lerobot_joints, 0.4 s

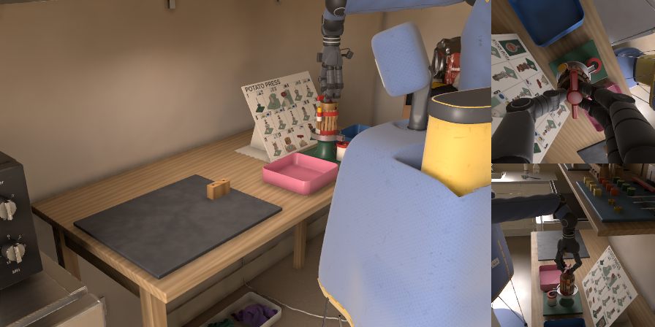R joints 153 30 -128 108 -75 49 -11, 650 -190 244, 0 0 -100, -98 22 0, 17, tips 0 -21 175, 15 18 178, -15 19 178. Torso joints 396. Base. Camera -702 816 645, 83 -41 -37, -45 -90 0
{"j1.pos": 152.8, "j2.pos": 29.9, "j3.pos": -127.7, "j4.pos": 108.0, "j5.pos": -75.4, "j6.pos": 48.9, "j7.pos": -11.5, "grip.pos": 11, "thumb_x.pos": 0.0, "thumb_y.pos": -21.2, "thumb_z.pos": 175.5, "index_x.pos": 15.2, "index_y.pos": 18.0, "index_z.pos": 178.2, "middle_x.pos": -15.2, "middle_y.pos": 18.8, "middle_z.pos": 178.1, "t1.pos": 395.9, "forward.pos": 0.0, "left.pos": 0.0, "turn_left.pos": 0.0}

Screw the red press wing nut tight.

{"j1.pos": 151.3, "j2.pos": 30.5, "j3.pos": -125.4, "j4.pos": 107.5, "j5.pos": -77.9, "j6.pos": 48.0, "j7.pos": 6.8, "grip.pos": 2, "thumb_x.pos": 0.0, "thumb_y.pos": -16.7, "thumb_z.pos": 173.5, "index_x.pos": 15.2, "index_y.pos": 9.5, "index_z.pos": 175.0, "middle_x.pos": -15.2, "middle_y.pos": 11.3, "middle_z.pos": 175.5, "t1.pos": 396.0, "forward.pos": 0.0, "left.pos": 0.1, "turn_left.pos": 0.0}
